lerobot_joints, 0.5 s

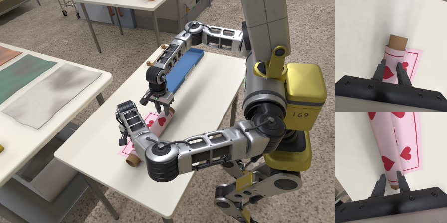R joints 96 14 -98 88 -84 84 -2, 445 -10 898, 0 -1 -100, 96 -27 0, 30. L joints 98 36 -106 88 97 -79 -55, 497 174 882, 0 0 -100, 96 -27 0, 30. Torso joints 358. Base. Camera 137 688 1668, 27 -65 -71, -96 -25 -13
{"right_j1.pos": 95.9, "right_j2.pos": 14.2, "right_j3.pos": -98.4, "right_j4.pos": 87.7, "right_j5.pos": -84.0, "right_j6.pos": 83.7, "right_j7.pos": -1.6, "right_grip.pos": 28, "left_j1.pos": 98.2, "left_j2.pos": 35.6, "left_j3.pos": -105.9, "left_j4.pos": 87.6, "left_j5.pos": 97.2, "left_j6.pos": -79.2, "left_j7.pos": -55.1, "left_grip.pos": 28, "t1.pos": 357.9, "forward.pos": 0.0, "left.pos": 0.0, "turn_left.pos": 0.0}

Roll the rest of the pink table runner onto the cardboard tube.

{"right_j1.pos": 95.9, "right_j2.pos": 14.2, "right_j3.pos": -98.4, "right_j4.pos": 87.5, "right_j5.pos": -84.0, "right_j6.pos": 83.8, "right_j7.pos": -1.9, "right_grip.pos": 28, "left_j1.pos": 96.6, "left_j2.pos": 30.3, "left_j3.pos": -104.6, "left_j4.pos": 77.5, "left_j5.pos": 98.0, "left_j6.pos": -80.2, "left_j7.pos": -59.7, "left_grip.pos": 27, "t1.pos": 357.8, "forward.pos": 0.1, "left.pos": 0.0, "turn_left.pos": 0.0}
